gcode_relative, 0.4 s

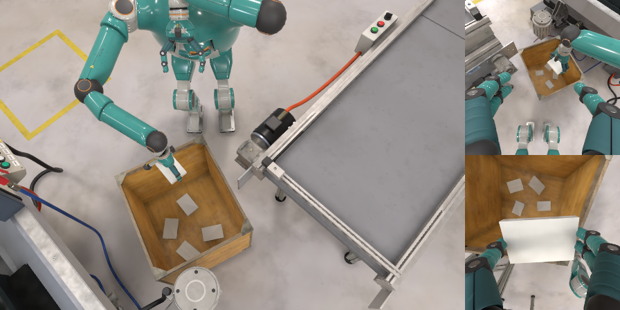R 590 -102 628, -1 -1 -100, -76 -64 2, 104, tips 0 -64 146, 12 57 147, -12 57 147. L 381 0 978, 64 0 -77, 0 -100 0, 100, tips 0 59 145, 12 -57 147, -12 -58 147. Camera 1094 176 1861, -41 -2 -91, 1 100 -3

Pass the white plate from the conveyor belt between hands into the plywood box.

T1 G91 G1 X-0.4 Y0.4 Z-38.5 A0.0 B0.0 C0.0 S88.8
T2 G91 G1 X0.3 Y0.0 Z-37.5 A0.0 B0.0 C0.0 S100.4
